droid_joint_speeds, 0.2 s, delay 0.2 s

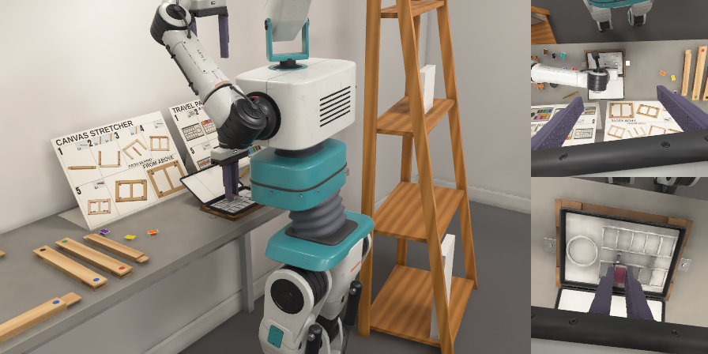R joints 60 38 -78 115 -114 93 -99, 376 -130 32, 0 0 -100, 11 99 0, 18. L joints 131 -5 -80 57 -56 115 -106, 368 -57 490, 0 0 -100, 0 100 0, 128. Torso joints 400. Base. Camera -686 1243 745, 52 -78 -35, -84 -55 -4

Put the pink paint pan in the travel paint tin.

[0.00, 0.00, 0.00, 0.00, 0.00, 0.00, 0.00, 0.89, 0.00, 0.00, 0.00, 0.00, 0.00, 0.00, 0.00, 0.00, 0.000, 0.000, 0.000, 0.00]
